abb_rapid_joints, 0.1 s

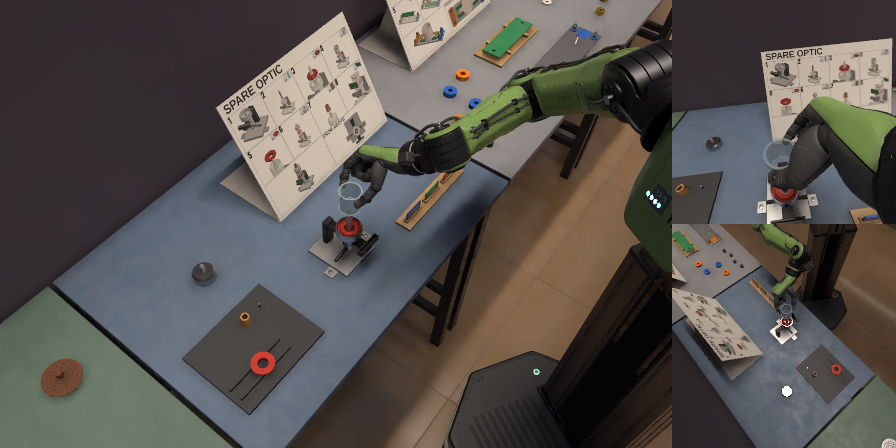R joints -13 46 130 -85 118, 445 -383 208, 59 10 -80, 16 -99 0, 27, tips 15 17 124, 15 74 125, 6 45 63, -10 42 56. Torso joints 845. Base. Camera 752 362 1157, -21 -57 -79, -94 35 0
MoveAbsJ [-13.3,46.4,129.6,-84.9,117.6], vmax, fine, tool0;
g_MoveTo 27.3;
Set_thumb [14.9,17.1,124.3];
Set_index [14.5,74.1,125.1];
Set_middle [6.2,44.7,63.4];
Set_ring [-9.9,42.2,56.3];
Set_torso [845.4];
Set_base [0.0,0.0,0.0];

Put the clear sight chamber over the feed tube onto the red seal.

MoveAbsJ [-13.9,46.2,128.4,-82.6,116.7], vmax, fine, tool0;
g_MoveTo 12.2;
Set_thumb [15.2,31.1,122.2];
Set_index [16.1,60.8,122.5];
Set_middle [6.2,44.8,63.4];
Set_ring [-9.9,41.4,56.7];
Set_base [-0.1,0.0,0.0];
